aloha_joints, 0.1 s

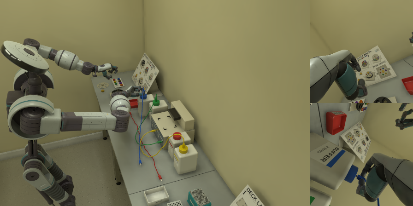R joints 85 0 -102 81 -23 -59 19, 785 320 226, 98 -18 -5, 18 98 4, 1, tips 26 42 133, 27 71 135, 9 56 78. L joints 52 100 -66 116 -9 -32 107, 601 630 245, 53 15 -83, -81 -21 -55, 16, tips 24 -33 133, 26 -84 135, 9 -54 93. Torso joints 550. Base. Camera 250 -1488 1394, 27 78 -56, 95 -33 0
[0.909, 1.745, -1.159, 2.028, -0.156, -0.558, 1.873, 0.14, 0.024, -0.033, 0.133, 0.026, -0.084, 0.135, 0.009, -0.054, 0.093, 1.475, 0.002, -1.778, 1.422, -0.395, -1.029, 0.335, 0.01, 0.026, 0.042, 0.133, 0.027, 0.071, 0.135, 0.009, 0.056, 0.078, 0.550, 0.000, 0.000, 0.000]

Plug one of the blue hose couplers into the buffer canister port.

[0.908, 1.741, -1.157, 2.024, -0.153, -0.557, 1.869, 0.14, 0.024, -0.033, 0.134, 0.026, -0.084, 0.135, 0.009, -0.054, 0.093, 1.467, -0.001, -1.780, 1.410, -0.403, -1.022, 0.340, 0.00, 0.029, 0.060, 0.124, 0.031, 0.054, 0.124, 0.009, 0.056, 0.078, 0.550, 0.000, 0.000, 0.000]
